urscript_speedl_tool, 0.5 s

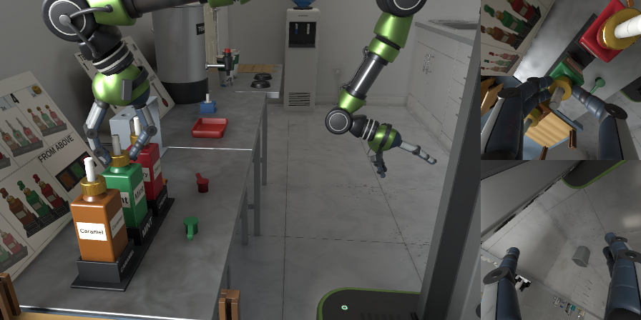R 462 483 1027, 66 75 7, -63 50 60, 126, tips 0 -75 146, 12 74 147, -12 74 147. L -213 264 630, -15 98 -8, 88 17 45, 27, tips 0 24 145, 12 -20 146, -12 -21 146. Base. Camera 1217, -1 41 91, 100 2 0

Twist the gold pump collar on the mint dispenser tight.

speedl(in_tool([0.000, 0.000, 0.000, 0.00, 0.00, 0.00]), a=5) # right
rq_move(0) # right
set_thumb([0.000, 0.000, 0.000]) # right
set_index([0.000, 0.000, 0.000]) # right
set_middle([0.000, 0.000, 0.000]) # right
speedl(in_tool([-0.004, -0.003, 0.001, 0.01, 0.34, 1.98]), a=5) # left
rq_move(230) # left
set_thumb([0.000, -0.009, -0.007]) # left
set_index([0.000, 0.009, -0.004]) # left
set_middle([0.000, 0.008, -0.004]) # left
set_base([0.000, 0.000, 0.000])
